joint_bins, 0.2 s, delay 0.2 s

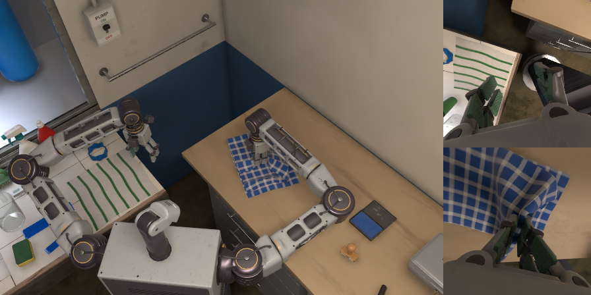R joints 94 55 -81 104 95 -101 116, 551 -252 105, 1 0 -100, -91 -40 -1, 12. L joints 120 51 -90 112 -63 104 -126, 452 172 236, 0 0 -100, -19 -98 0, 74. Torso joints 260. Camera -521 -360 1552, 61 14 -78, 13 -99 -8

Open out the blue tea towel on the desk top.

134 112 134 112 126 127 113 14 128 128 128 128 128 128 128 168 128
